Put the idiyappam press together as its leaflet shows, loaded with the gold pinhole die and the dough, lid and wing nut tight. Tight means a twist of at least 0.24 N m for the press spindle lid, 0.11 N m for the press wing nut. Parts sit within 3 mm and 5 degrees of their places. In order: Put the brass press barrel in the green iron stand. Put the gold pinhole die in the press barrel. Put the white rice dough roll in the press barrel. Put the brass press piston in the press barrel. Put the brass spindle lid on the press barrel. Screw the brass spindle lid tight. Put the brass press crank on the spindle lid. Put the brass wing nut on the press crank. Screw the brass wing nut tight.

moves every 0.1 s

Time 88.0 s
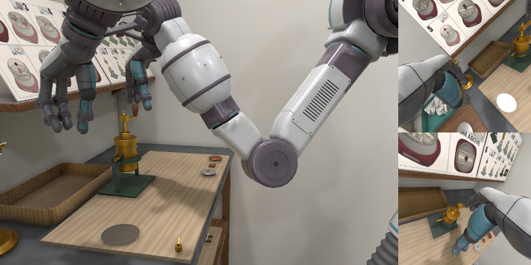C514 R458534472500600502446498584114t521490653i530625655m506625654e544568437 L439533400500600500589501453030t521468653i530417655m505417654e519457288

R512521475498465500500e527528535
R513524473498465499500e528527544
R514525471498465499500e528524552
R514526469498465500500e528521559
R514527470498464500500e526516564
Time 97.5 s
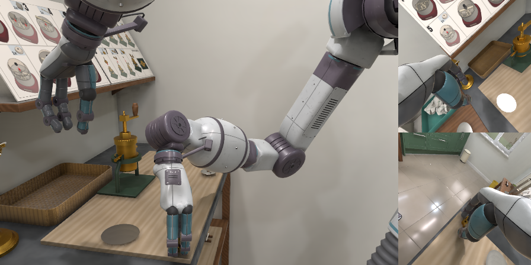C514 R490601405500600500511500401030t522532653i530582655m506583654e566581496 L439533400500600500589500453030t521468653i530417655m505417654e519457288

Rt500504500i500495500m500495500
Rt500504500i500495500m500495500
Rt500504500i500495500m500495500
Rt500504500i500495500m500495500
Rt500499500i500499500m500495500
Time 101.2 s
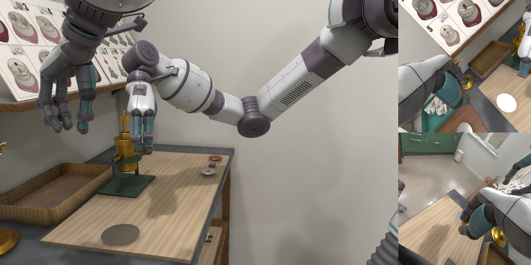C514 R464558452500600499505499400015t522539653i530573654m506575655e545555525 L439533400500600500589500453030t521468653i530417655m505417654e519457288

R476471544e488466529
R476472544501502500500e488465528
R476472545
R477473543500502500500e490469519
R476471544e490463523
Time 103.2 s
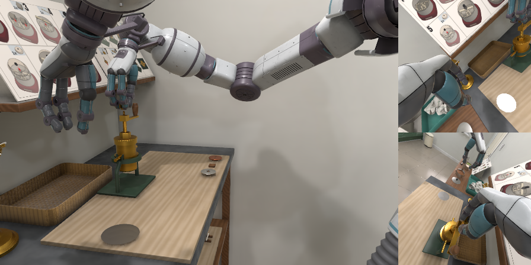C514 R442537492500600500468500405014t522539653i530573655m505574654e543527549 L439533400500600500589501453030t521468653i530417655m505417654e519457288

R500501500500506501500
hold
R500500499500500500500
hold
R500502500
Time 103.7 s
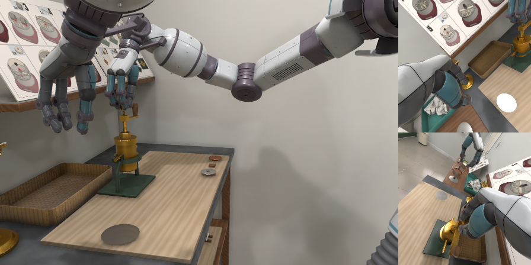C514 R442538492500600500465500406014t522539653i530573655m505574654e544528550 L439533400500600500589500453030t521468653i530417655m505417654e519457288

R500505500
R500507499
R500506499
R500499500
hold
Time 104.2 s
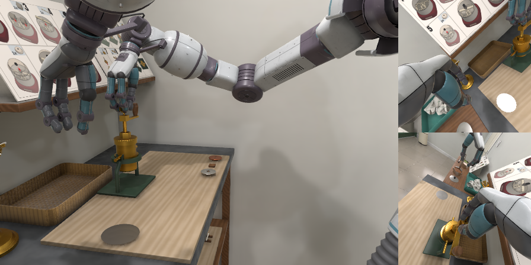C514 R442539492500600500466500406014t522539653i530573655m505574654e545528550 L439533400500600500589500453030t521468653i530417655m505417654e519457288

Rt499509497i500495498m501495498
hold
hold
hold
R499500499
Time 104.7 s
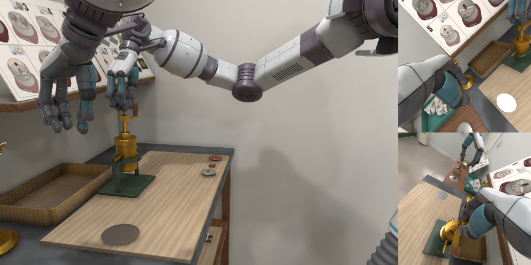C514 R442539492500600500466500406014t522539653i530572654m506574654e544528550 L439533400500600500589500453030t521468653i530417655m505417654e519457288

R499501499
hold
R500502500
R500503500
R500504500
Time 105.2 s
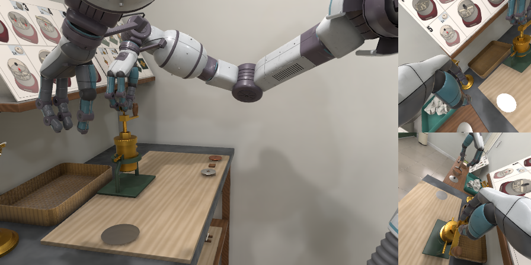C514 R442539492500600500465500406014t522538653i530572654m506574654e544528550 L439533400500600500589501453030t521468653i530417655m505417654e519457288

R500500500
hold
hold
hold
hold
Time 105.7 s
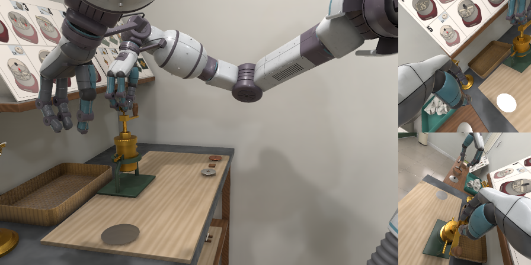C514 R442539492500600500466500406014t522538653i530572654m506574654e544528550 L439533400500600500589500453030t521468653i530417655m505417654e519457288

hold
hold
hold
R499501500
R499502499
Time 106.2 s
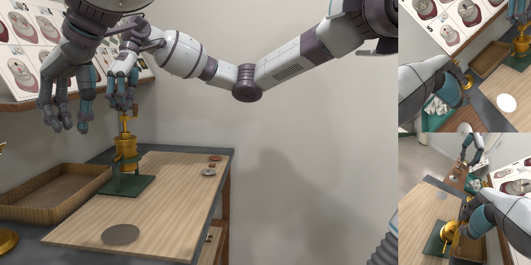C514 R442539492500600500465500406014t522538653i530572654m506574654e544528550 L439533400500600500589500453030t521468653i530417655m505417654e519457288

hold
R499502500t499510497i499497499
hold
R500501500
hold
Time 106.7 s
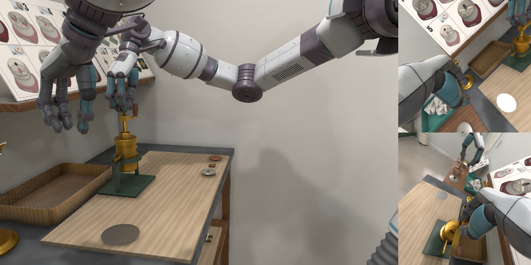C514 R442540492500600500466500406014t521538653i530572654m506574654e544528550 L439533400500600500589500453030t521468653i530417655m505417654e519457288

hold
R500501500
hold
hold
hold
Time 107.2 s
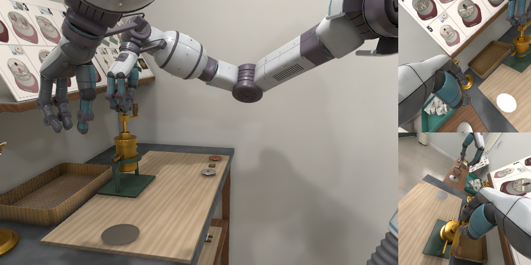C514 R442540492500600500466500406014t521538653i530572654m506574654e545529550 L439533400500600500589500453030t521468653i530417655m505417654e519457288

R499501500
hold
hold
R500502500
hold
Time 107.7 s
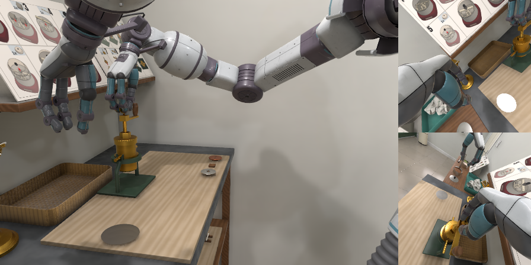C514 R442540492500600500466500406014t521538653i530572654m506574654e545529550 L439533400500600500589500453030t521468653i530417655m505417654e519457288

R499501500
hold
hold
Rt501510498
R500500500
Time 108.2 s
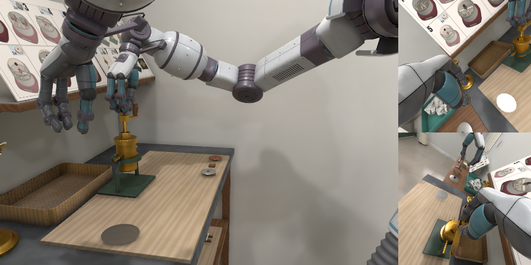C514 R442540492500600500466500406015t521538653i530572654m506574654e545529550 L439533400500600500589500453030t521468653i530417655m505417654e519457288

R500501500
R500502500
R500503500
hold
R499501500
R499501500
hold
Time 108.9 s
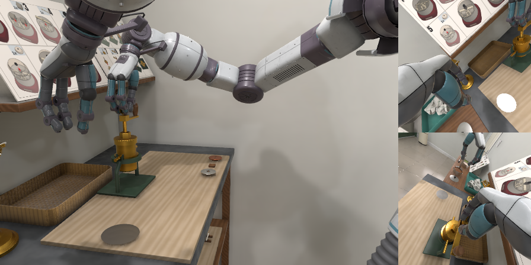C514 R442541492500600500466500406016t522537654i530573654m505575654e545529550 L439533400500600500589500453030t521468653i530417655m505417654e519457288

hold
Rt500506499i500498500m500497499
Rt500501500i500499500m500499500
Rt500499500i500501500m500501500
hold
Rt500499500i500502500m500502500
R499501500
Rt500496500i500505500m500505500
Rt500492499i500512500m500509500
Rt500489499i499517499m500512500
Rt500491500i500514500m500511500
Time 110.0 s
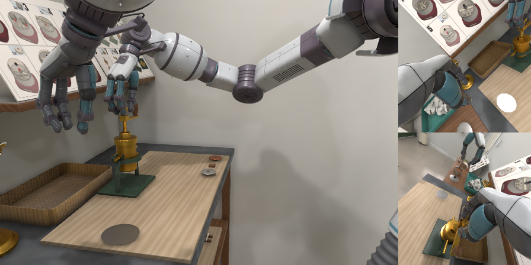C514 R442542492500600500466500406036t522529653i530585654m505585654e545529550 L439533400500600500589500453030t521468653i530417655m505417654e519457288

Rt500495500i500506500
Rt500499500i500501501
R502499494
R506497481
R506496472
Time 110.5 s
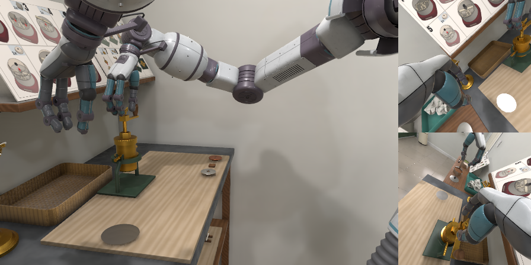C514 R443541489500600500465500406046t522525653i530592655m505591654e545530549 L439533400500600500589500453030t521468653i530417655m505417654e519457288

R499497472
R491499478
R485501485
R481501493
R480500501
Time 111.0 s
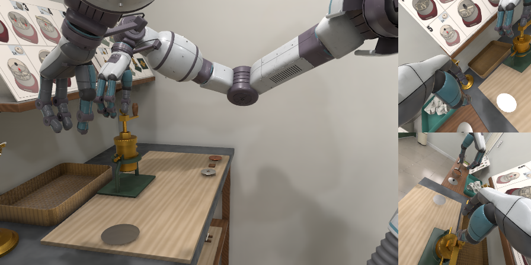C514 R439540479500600500465500406046t523525653i530592655m505591654e538530543 L439533400500600500589500453030t521468653i530417655m505417654e519457288

R484500507
R488500513t497500500
R495500517
R503501519t497498501
R510501516t498497501
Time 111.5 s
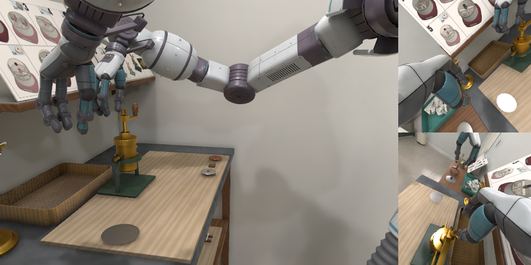C514 R434540485500600500465500406044t521527653i530592655m505591654e537528543 L439533400500600500589500453030t521468653i530417655m505417654e519457288

R515501511
R518500502
R518500494
R514500487
R508500483t502500500
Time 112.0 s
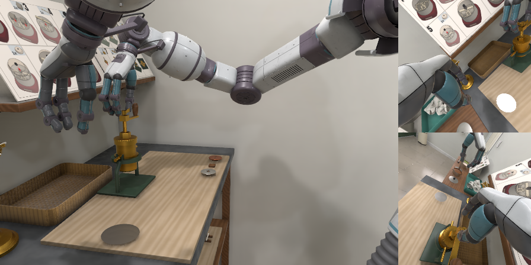C514 R442540485500600500465500406048t519523654i530592655m505591654e543530547 L439533400500600500589500453030t521468653i530417655m505417654e519457288

R500500482
R492500483t502502500
R485500488t502503499
R481500496
R482500504t499503499
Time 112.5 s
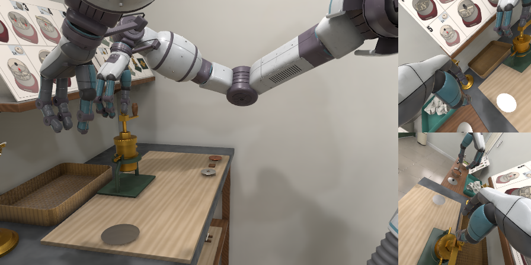C514 R438540478500600500465500406047t524524653i530592655m505591654e538530542 L439533400500600500589500453030t521468653i530417655m505417654e519457288

R485501511
R491501516t497501500
R499500519t497499500
R507501518t496498500
R513501514
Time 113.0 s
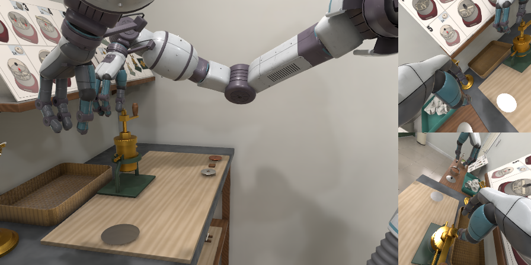C514 R435541486500600500465500406043t521528652i530592655m505591654e538529544 L439533400500600500589500453030t521468653i530417655m505417654e519457288

R517501506t499496501
R518500498
R516500490t501497501
R510499484t502499501
R503500482t503500500
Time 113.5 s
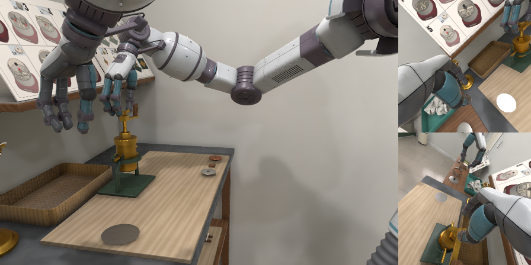C514 R443541484500600500466500406049t519522654i530592655m505591654e543531547 L439533400500600500589500453030t521468653i530417655m505417654e519457288

R495501482t503501500
R488501486t503503500
R483500492
R481500500t499504499
R483500508t497503499
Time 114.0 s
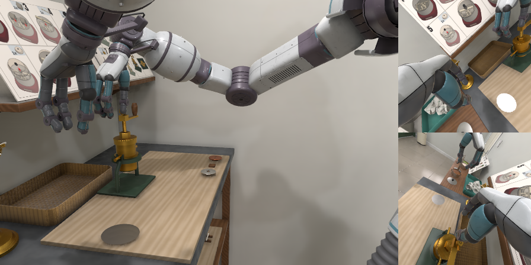C514 R437541479500600500465500406047t525524654i530592655m505591654e537530542 L439533400500600500589500454030t521468653i530417655m505417654e519457288

R488501514t496503499
R495500518
R503501519t496499500
R511500516t497497500
R516500510
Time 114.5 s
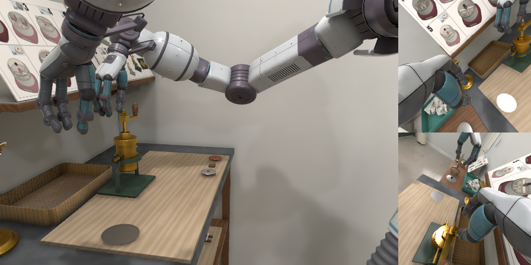C514 R436541486500600500465500406043t520528653i530592655m505591654e538529544 L439533400500600500589500453030t521468653i530417655m505417654e519457288

R518500502t500496500
R517501494t501496501
R513500487t502497501
R507500482t503499501
R499500480t503501500
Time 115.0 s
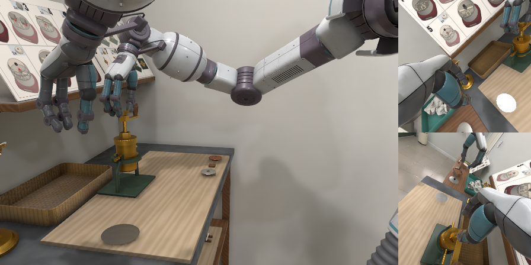C514 R443541483500600500465500406050t519521654i530592655m505591654e543531547 L439533400500600500589500453030t521468653i530417655m505417654e519457288

R491500483t503503500
R485500489
R482500497t501504499
R482500504t498504499
R485501512
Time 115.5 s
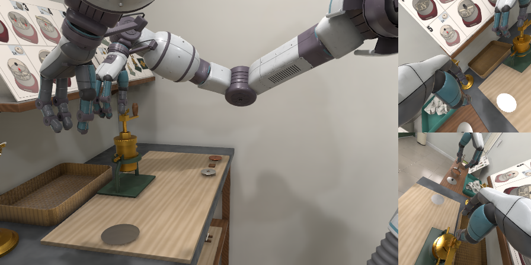C514 R436541479500600500465500406046t525525653i530592655m505591654e537530541 L439533400500600500589500454030t521468653i530417655m505417654e519457288

R491501517t496501500
R499500518
R508501517
R514501513t498497500
R518500507t499496501
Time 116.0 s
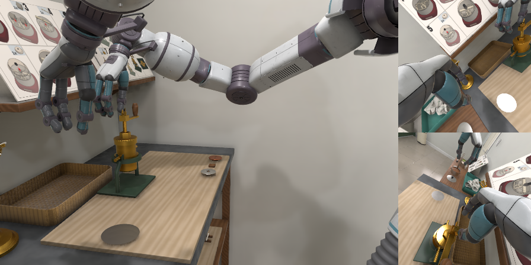C514 R436541487500600500465500406043t520528653i530592655m505591654e539529545 L439533400500600500589500453030t521468653i530417655m505417654e519457288

R518500498t501496501e513501510
R515500490t502496501e508501506
R509500488
R504502493t503500500
R500500505t503501500
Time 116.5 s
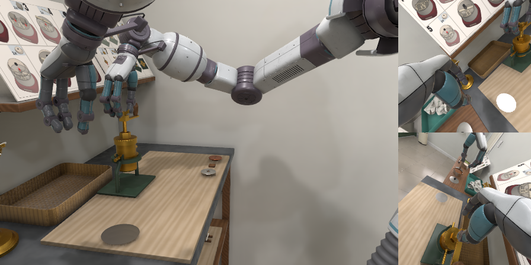C514 R443541484500600501466500406049t520522654i530592655m505591654e543530547 L439533400500600500589500453030t521468653i530417655m505417654e519457288

R499501519t503502500
R499501523t501502500
R499501515
hold
hold
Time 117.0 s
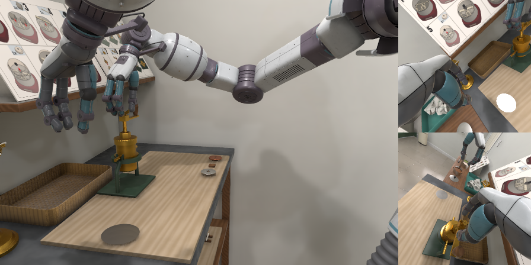C514 R442542491500600500465500406047t522524654i530592655m505591654e545529550 L439533400500600500589500453030t521468653i530417655m505417654e519457288

hold
hold
Rt499502500i500498500m501499500
Rt499506500i500495500m501495500
Ri500494500
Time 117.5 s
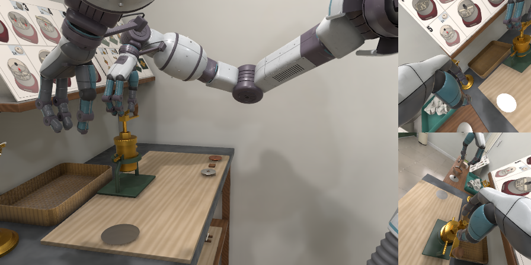C514 R442542491500600500466500406043t521526654i529589655m506590654e545529550 L439533400500600500589500453030t521468653i530417655m505417654e519457288

R500501500t500506500i500494500m500495500
Rt500505500i500494500m500495500
Rt500505500i500494500
Rt500505500i500494500m500495500
Rt500505499i500494499m500495500
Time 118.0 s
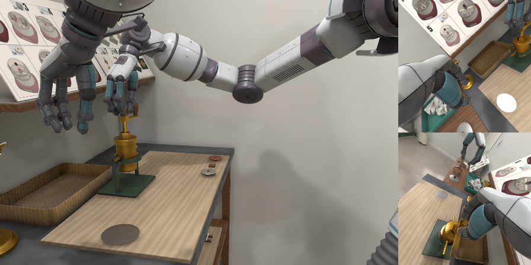C514 R442542491500600500466500406026t521534654i529580655m506582654e545529550 L439533400500600500589500453030t521468653i530417655m505417654e519457288

Rt500506499i500494499m500495500
Rt500505500i500495500m500495500
Rm500495500
Rt500503500i500496500m500495500
Rt500505500i500495500m500495500
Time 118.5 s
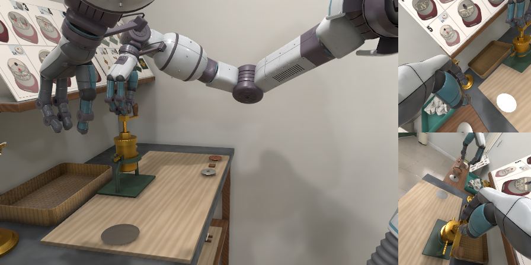C514 R442542491500600500466500406013t522541653i529573655m506574654e545529550 L439533400500600500589500453030t521468653i530417655m505417654e519457288

Rt500505500i500499500m499500500
Rt500505500i500501500m500501500
Rt500504499i500496499m500498499
Rt501513495i500488496m500493497
Rt502522491i500481493m500489496
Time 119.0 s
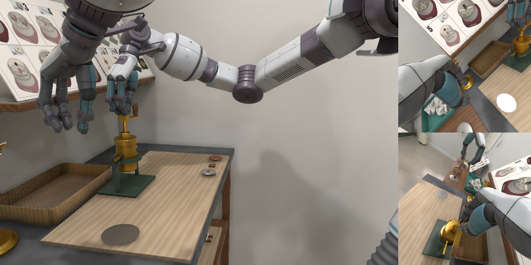C514 R442542491500600500466500406006t522545653i530571655m506573655e545529550 L439533400500600500589500453030t521468653i530417655m505417654e519457288

Rt503525489i499481492m501489495
Rt502525490m501490496
R499500501
hold
R499501501500501500500
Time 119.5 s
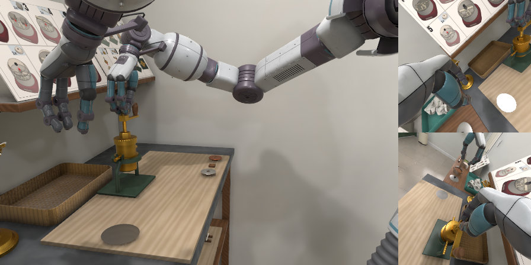C514 R442542491500600500465500406002t522548652i529568654m506571654e545529550 L439533400500600500589501453030t521468653i530417655m505417654e519457288

R499501501500507500500
R500501500500514500500
R500501500500522500500
R500501500500528500500
R499501500500530501500
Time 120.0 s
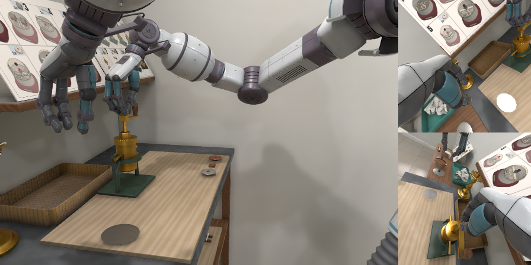C514 R442542491501600501436501423002t522548652i529568654m506572654e550531552 L439533400500600500589501453030t521468653i530417655m505417654e519457288

R499501500499530501500
R500501500499528501500
R500501500500525501500
R499501500500522500500t501523491
R499501500500522500500
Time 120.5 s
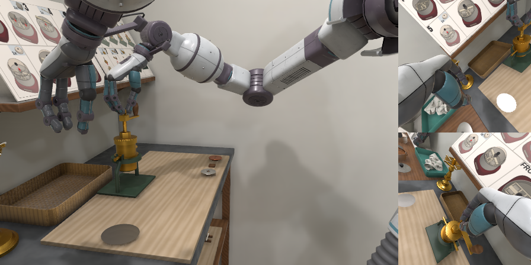C514 R442542490501600499408500460002t522548652i529568654m506572654e555533554 L439533400500600500589500453030t521468653i530417655m505417654e519457288

R500501500500521500500
R500501500501520501500
R500501500501519501500
R500502500500519500500
R499501500500519500500
